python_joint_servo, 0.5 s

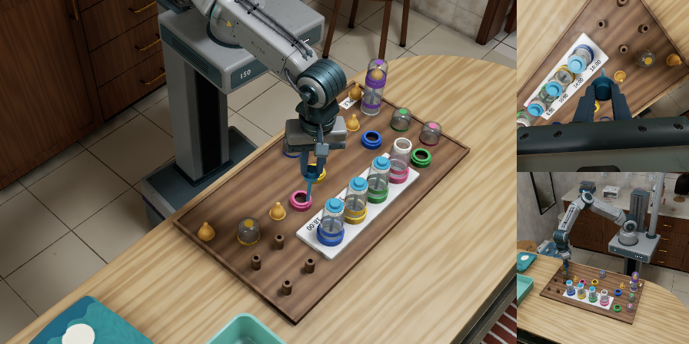R joints -118 -55 -113 85 -52 75 44, 583 -236 249, 0 0 -100, -56 -83 0, 21. Torso joints 584. Base. Camera 1181 -906 1260, -49 43 -76, 65 76 1
arm.servo_j([-2.056, -0.958, -1.966, 1.480, -0.902, 1.308, 0.772])
arm.gripper.move(0.021)
torso.move(0.584)
base.move(0.000, 0.000, 0.000)

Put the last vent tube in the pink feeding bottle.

arm.servo_j([-2.196, -0.867, -1.937, 1.587, -0.836, 1.286, 0.990])
arm.gripper.move(0.012)
torso.move(0.586)
